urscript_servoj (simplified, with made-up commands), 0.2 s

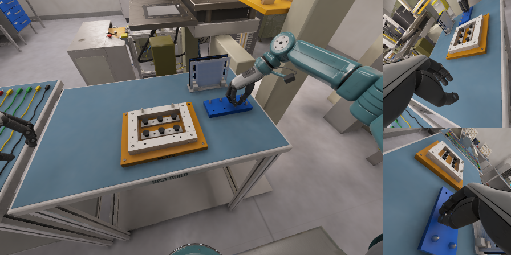R joints 85 49 -74 65 115 -75 -70, 574 -299 43, 0 2 -100, 17 98 2, 3, tips 16 36 125, 23 52 125, 7 56 126. L joints 119 85 -103 118 103 -56 -14, 450 320 137, 3 -3 -100, -70 71 -4, 29, tips 15 -25 124, 23 -69 125, 6 -69 126. Torso joints 255. Base. Head -14 50. Camera 164 -19 445, 63 -16 -77, -24 -97 0
right: servoj([1.4754, 0.8533, -1.2874, 1.1288, 1.9984, -1.3153, -1.2253])
right: rq_move(247)
right: set_thumb([0.016, 0.036, 0.125])
right: set_index([0.023, 0.052, 0.125])
right: set_middle([0.007, 0.056, 0.126])
left: servoj([2.0772, 1.4827, -1.8036, 2.0643, 1.8038, -0.9785, -0.2498])
left: rq_move(177)
left: set_thumb([0.015, -0.025, 0.124])
left: set_index([0.023, -0.069, 0.125])
left: set_middle([0.006, -0.069, 0.126])
set_torso([0.255])
set_base([0.000, 0.000, 0.0000])
set_head([-0.2434, 0.8711])

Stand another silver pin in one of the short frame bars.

right: servoj([1.4939, 0.8607, -1.2791, 1.1402, 1.9973, -1.3361, -1.2069])
right: rq_move(255)
right: set_thumb([0.015, 0.044, 0.122])
right: set_index([0.023, 0.049, 0.124])
right: set_middle([0.006, 0.050, 0.124])
left: set_index([0.024, -0.069, 0.126])
set_base([0.000, 0.000, 0.0002])
